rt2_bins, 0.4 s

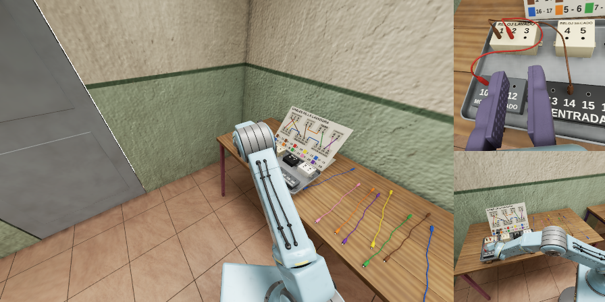R 783 47 229, 73 -57 -37, -61 -79 0, 18. Base. Camera 25 189 740, 76 5 -65, 6 -100 0

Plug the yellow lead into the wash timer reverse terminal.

0 106 124 139 128 128 128 191 128 128 128
